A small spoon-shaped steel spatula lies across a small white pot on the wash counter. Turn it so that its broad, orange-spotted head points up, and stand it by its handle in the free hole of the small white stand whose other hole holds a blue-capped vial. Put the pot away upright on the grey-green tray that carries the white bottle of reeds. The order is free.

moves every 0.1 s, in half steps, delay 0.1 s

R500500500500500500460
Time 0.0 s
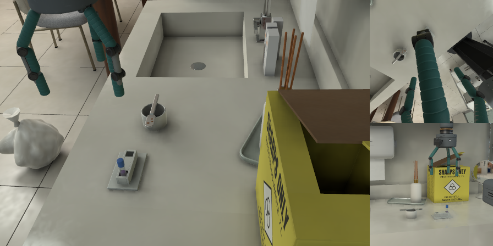C539 R457574372500600500491500400128e416474339

R507510514508500499460
R518528538521500499460
R525538551531500497460
R527536552535500498460
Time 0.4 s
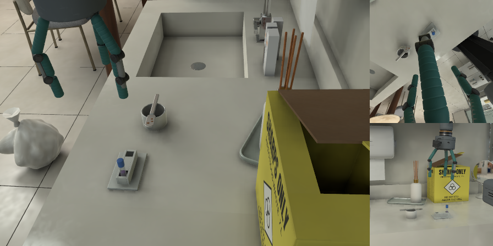C539 R460578377500600509491509401109e418475339

R524532549539500496460
R523530545539500496460
R523530541539500496460
R523530541539500496460
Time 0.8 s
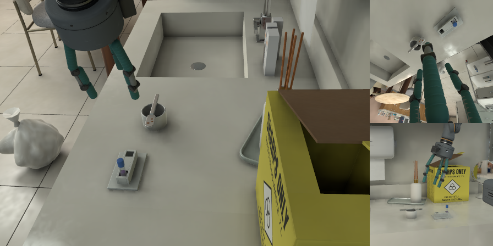C539 R465585387502594535492535407073e425477337

R522530539539500496460
R522528539539500496460
R523530541538500495468
R522534543538500495500
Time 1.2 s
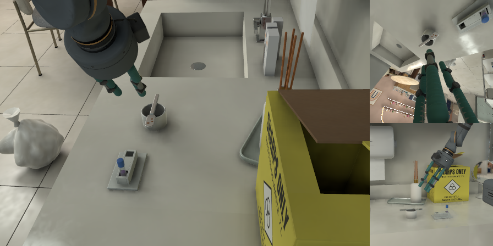C539 R469592396504581559493559419037e434485333

R523540545539500496500
R521548548539502496500
R518552544533502497500
R514554539520502497500
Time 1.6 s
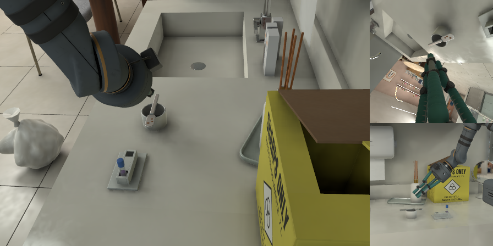C539 R474602406506563578494578438019e442502332

R510550533510500498500
R505542526504500499500
R503526514
R499510504
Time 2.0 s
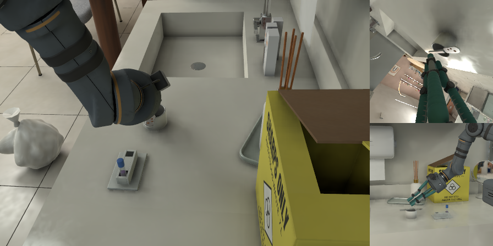C539 R476611412506557582495582443019e448516336

hold
hold
R501502502
R501510504
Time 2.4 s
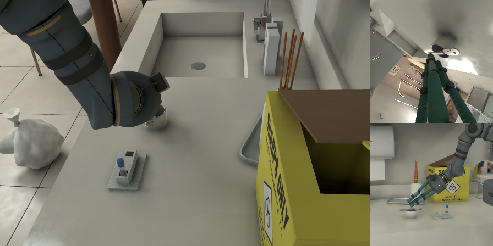C539 R476612412507557582495582443019e448517336

R503518508
R501522508
R500522506
R501518502
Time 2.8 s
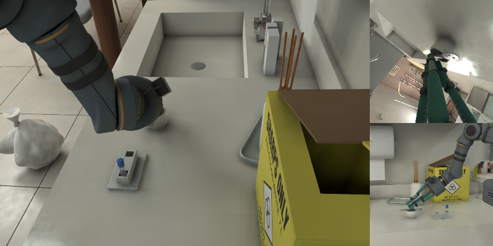C539 R476616414506557582495582443019e449520338

R500514500
R502510499
R500506500
hold
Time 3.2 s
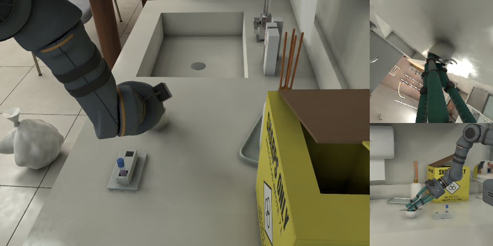C539 R476619414506557582495582443019e449523339

hold
R499500498500500500481
hold
hold
hold
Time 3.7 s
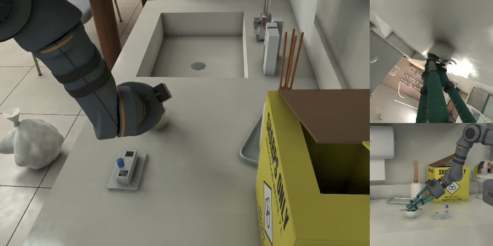C539 R476619414507557582495582443014e449523339

hold
hold
hold
hold
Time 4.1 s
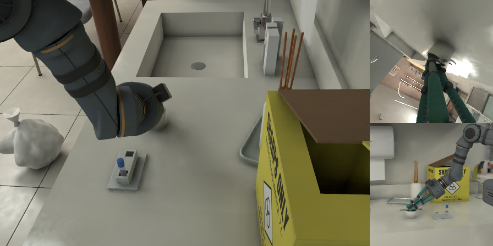C539 R476619414507557582495582443012e449523339

hold
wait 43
R500478500494500500500
R500458500485500501500
R498452501475500503500
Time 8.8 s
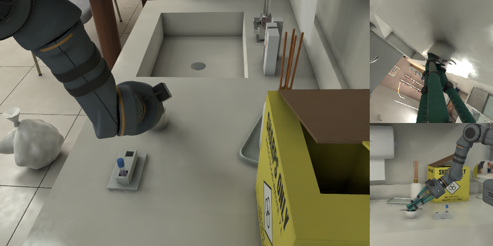C539 R476617413507558581495581442012e449521339

R497458497467500503500
R499466492463500503500
R498472488460500502500
R496476484460500502500
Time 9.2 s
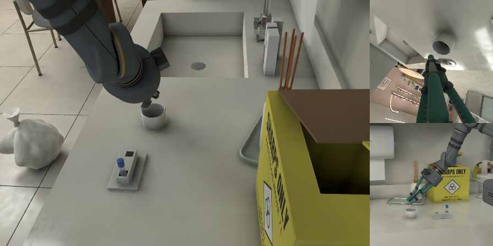C539 R475608412505574567494567426012e445504343

R495482481463500503500
R494490479463500503500
R491494476460500502500
R491498476460502502500
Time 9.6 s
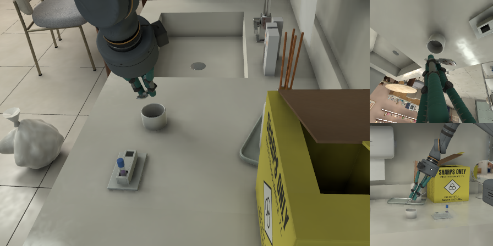C539 R474604408502589545493545411012e441493353

R490502474460502502500
R492504473460500502500
R494504472458500502500
R494504470460502502500
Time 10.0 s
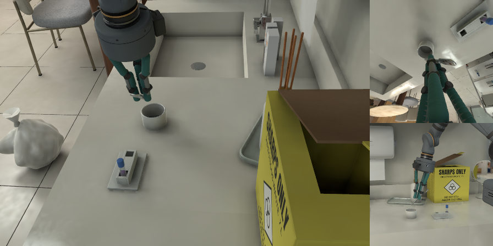C539 R472604403500598519492519402012e437490364

R492504471460502502500
R492504471460500502500
R492504471460500502500
R491504469460500502500
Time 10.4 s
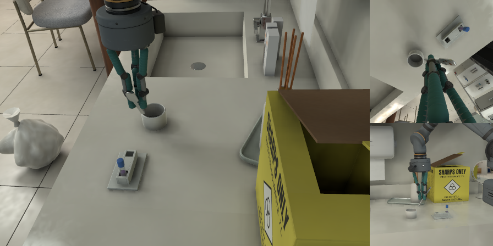C539 R470604397498600491492491401012e436494374

R490504467460500502500
R490504467460500502500
R489506464460500502500
R488508462462500501500
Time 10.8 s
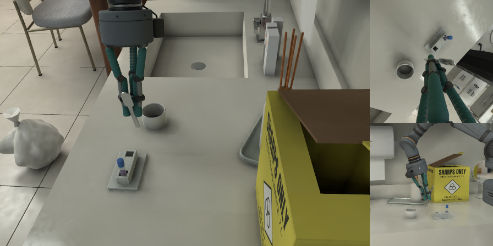C539 R468605390496593464492464407012e436502384

R488510460465500502500
R490516465477500502500
R493520475489500500500
R495514487
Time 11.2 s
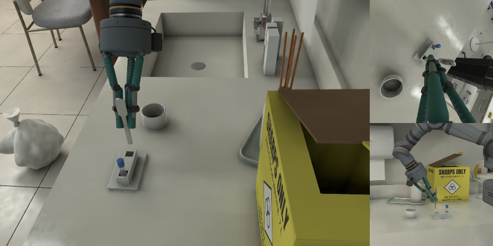C539 R466607383495582443493443418012e437510391

R499504496
hold
hold
hold
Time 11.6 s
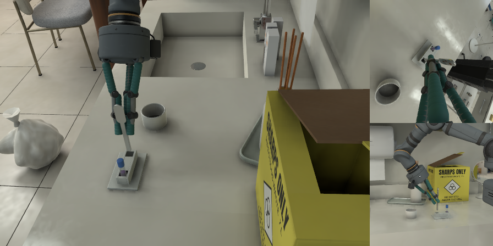C539 R465609381495581442492442419012e437511391

hold
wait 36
R498508501499500503500
R498516501498500505500
R498522501
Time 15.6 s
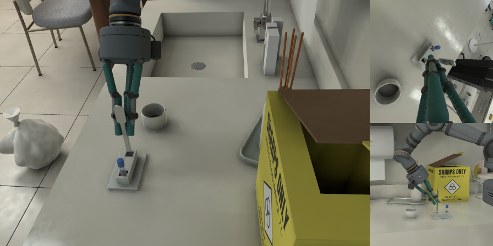C539 R465610381494581442493441419012e438512391

R500524500
R499522498
R499520496
R499518496
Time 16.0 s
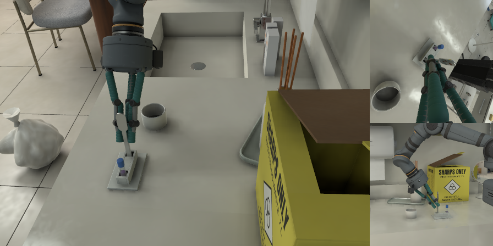C539 R465614381493581441494441420012e439516393

R499514498
R500506500
hold
hold
R500502500500500500520
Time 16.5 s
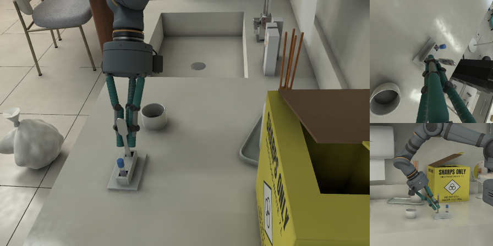C539 R465617380493581441494441420012e439517393

hold
hold
hold
hold
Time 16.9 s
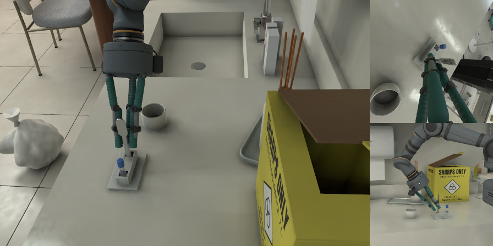C539 R465617380493581441494441420023e439518393

hold
hold
hold
R503486520502500499500
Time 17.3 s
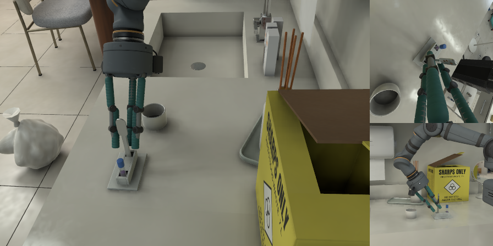C539 R465617380493581441494441420032e439518393

R504474541503498497540
R505468554509490490540
R505470554514482486540
R504470547517478483540
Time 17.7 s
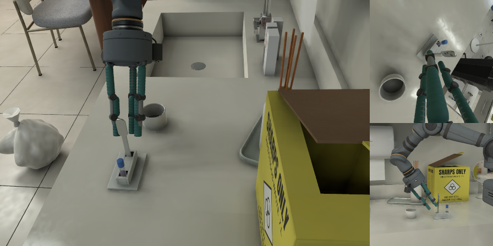C539 R466613387498583444494444417039e436515395

R505474543518478481540
R504476541520478480535
R502476540519478482500
R501476538519480482500
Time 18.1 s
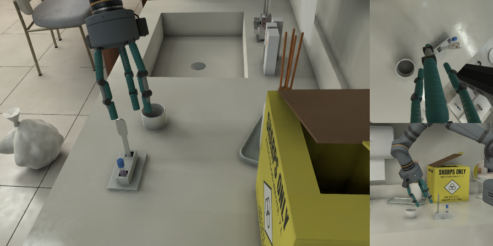C539 R467607397518588457502456410074e427503393

R502476540519480482500
R500474542519478482500
R501472544519478482500
R500472542516480486500
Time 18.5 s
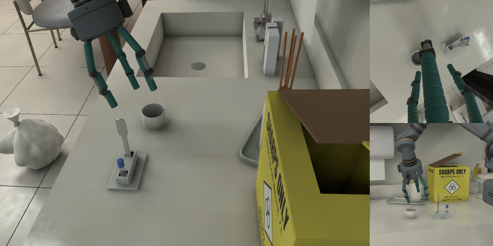C539 R468602406536589474511468406091e420494389

R500474540513484489500
R499484526508492493500
R499496509503498497500
hold
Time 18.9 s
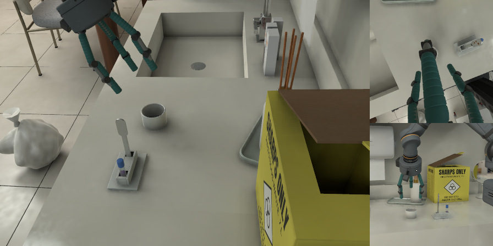C539 R468597414546588487519476405091e415489387

R502500499
hold
hold
hold
R499500498 B500501500
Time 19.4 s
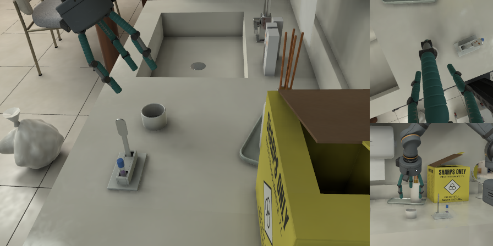C539 R468597414547588487519476405091e415489387

R500500494 B500502500
R499500492 B500504500
R498500490 B500505500
R500500487 B500506500
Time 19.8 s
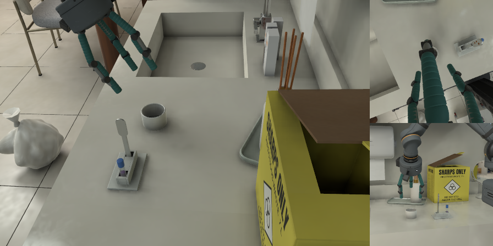C539 R468596414547587488519476405091e415489387

R499500485 B500507500
R498500484 B500509500
R498502482 B500510500
R499502479 B500511500
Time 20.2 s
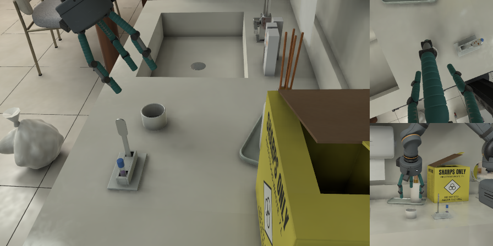C539 R468596413547587488519476405091e415488388

R497500475 B500511500
R499500473 B500512500
R499500473 B500514500
R499500473 B500515500
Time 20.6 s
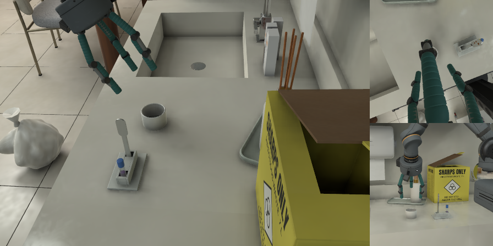C539 R468597413547587488519476405091e416486389

R496500472 B500515500
R497500469 B500515500
R499500467 B500516500
R497502467 B500516500
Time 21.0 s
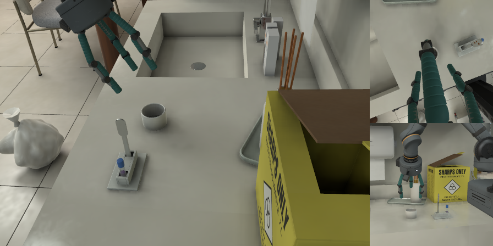C539 R468596413547587488520476405091e417484392

R497502467 B500516500
R497500467 B500517500
R497500463 B500517500
R498500465 B500517500
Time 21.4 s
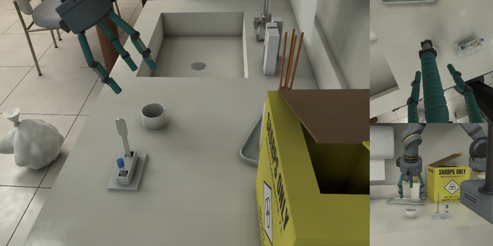C539 R468596413547587488520476405091e417483394

R498500465 B500517500
R497500467 B500517500
R497500467 B500517500
R497500467 B500517500
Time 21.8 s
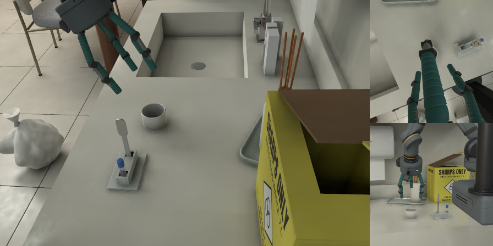C539 R468596413547587488520476405091e418481396

R499502467 B500516500
R499502468 B500515500
R497500469 B500515500
R497500469 B500515500
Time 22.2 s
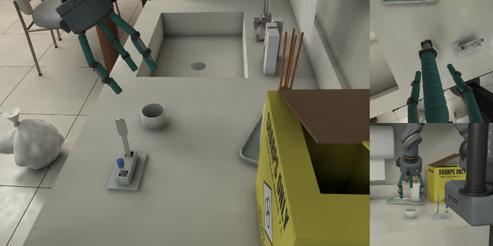C539 R468597413547587488519476405091e419480399

R497500474 B500514500
R497500475 B500512500
R497500475 B500512500
R498500477 B500511500
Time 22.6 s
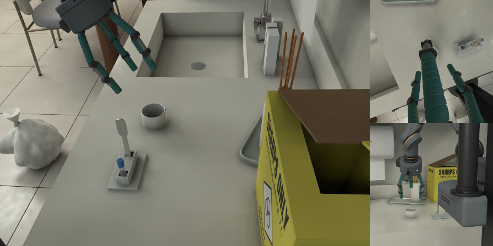C539 R468596413547587487519476405091e420479400

R500500481 B500510500
R498502484 B500508500
R498500484 B500507500
R499500485 B500506500
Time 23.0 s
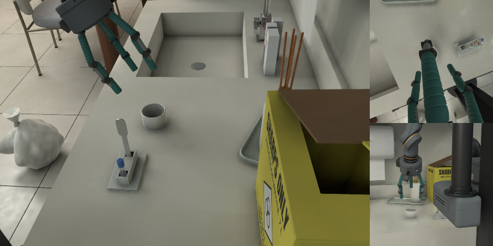C539 R468597413547587488520476405091e420478402

R500500489 B500506500
R499500492 B500504500
B500503500
R499500496
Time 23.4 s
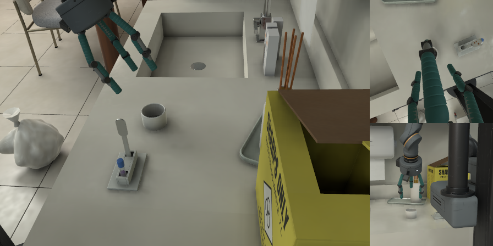C539 R468597413547587487519476405091e420478402

hold
hold
hold
R508522499
R514544497
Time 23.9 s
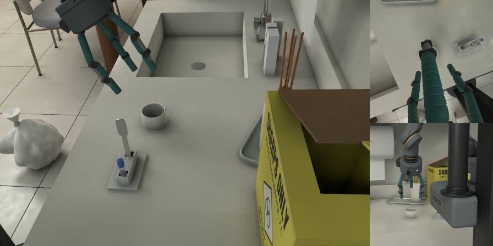C539 R468597413547587487519476405091e420478402

R516556496e531546514
R516552496e525546506
R512546493e521540505
R509538497
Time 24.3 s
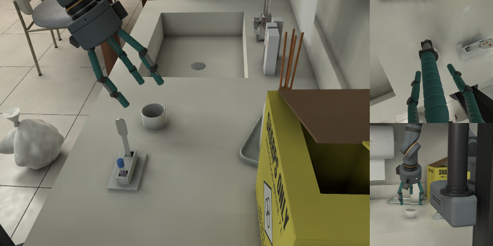C539 R471607412547587487519475405091e426487406

R505522502
R503506501
hold
hold
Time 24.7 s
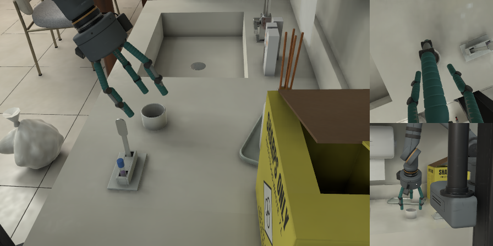C539 R472612412547587487519476405091e429491407

R506520500
R510538498
R511546496
R511540496500500500491
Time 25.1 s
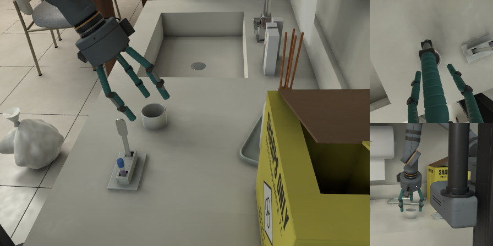C539 R474616412547587487519476405091e431495408

R509534497
R506526500
R502514499
hold
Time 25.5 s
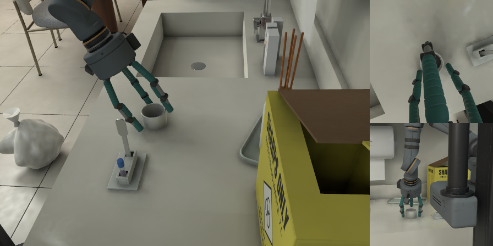C539 R476624411547587487519475405082e434502410

R500500500
R500500500500500500460
R500500500500500500460
R500500500500500500460
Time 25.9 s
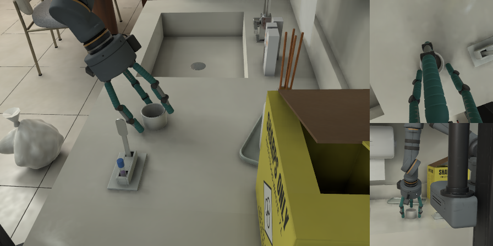C539 R476624412547587487519476405079e434502410

R500500500500500500460
R500500500500500500460
R500500500500500500490
R500500500500500500490
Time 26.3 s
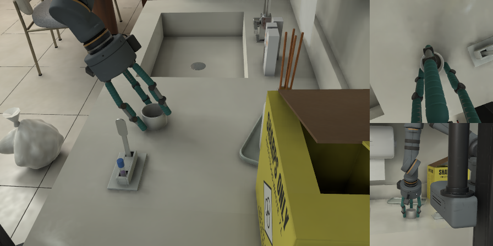C539 R476624412547587487519476405063e434502410

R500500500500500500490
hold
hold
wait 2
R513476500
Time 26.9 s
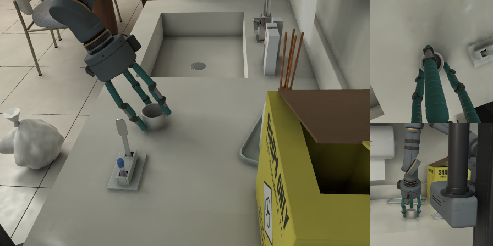C539 R476624412547587487519476405063e434502410

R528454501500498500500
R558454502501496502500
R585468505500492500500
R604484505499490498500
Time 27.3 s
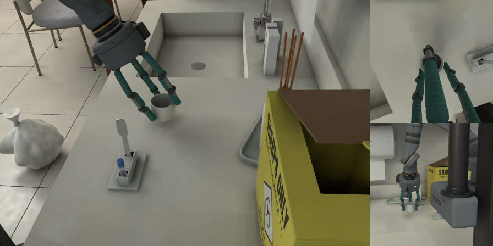C539 R484617412546588488522476405063e436497406

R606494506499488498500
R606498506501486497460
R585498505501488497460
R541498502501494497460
